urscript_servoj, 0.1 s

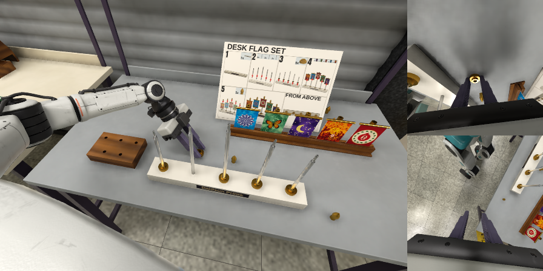R joints 133 81 -98 122 -64 115 -73, 300 -361 338, 0 1 -100, 87 50 0, 38. L joints 56 50 -71 74 106 -65 -76, 513 225 18, 3 -57 -82, 100 6 0, 29. Torso joints 354. Base. Head 25 48. Camera 142 33 561, 61 28 -74, 42 -91 0
servoj([2.3143, 1.4140, -1.7040, 2.1309, -1.1227, 2.0026, -1.2781]) # right
rq_move(179) # right
servoj([0.9783, 0.8763, -1.2400, 1.2998, 1.8539, -1.1286, -1.3217]) # left
rq_move(198) # left
set_torso([0.354])
set_base([0.000, 0.000, 0.0000])
set_head([0.4360, 0.8357])

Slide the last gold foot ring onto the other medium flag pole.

servoj([0.9945, 0.8911, -1.2322, 1.3274, 1.8523, -1.1464, -1.2967]) # left
rq_move(253) # left
set_base([0.000, 0.000, 0.0003])
set_head([0.4335, 0.8347])
